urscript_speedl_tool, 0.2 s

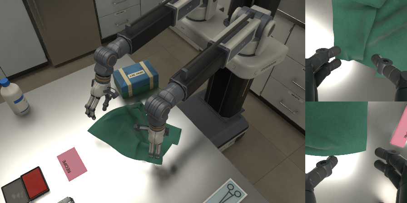R -227 845 646, -22 92 -31, -50 -38 -78, 61, tips 0 -40 145, 12 38 146, -12 38 147. L 14 877 498, 0 100 0, 20 0 98, 49, tips 0 34 145, 12 -33 147, -12 -33 147. Camera 1810, 0 77 64, 100 0 0

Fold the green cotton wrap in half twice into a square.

speedl(in_tool([0.022, 0.010, 0.067, -0.07, 0.00, 0.08]), a=5) # right
rq_move(131) # right
set_thumb([0.000, 0.000, 0.000]) # right
set_index([0.000, 0.000, 0.000]) # right
set_middle([0.000, 0.000, 0.000]) # right
speedl(in_tool([-0.002, -0.001, 0.000, 0.00, 0.00, 0.00]), a=5) # left
rq_move(154) # left
set_thumb([0.000, 0.000, 0.000]) # left
set_index([0.000, 0.000, 0.000]) # left
set_middle([0.000, 0.000, 0.000]) # left
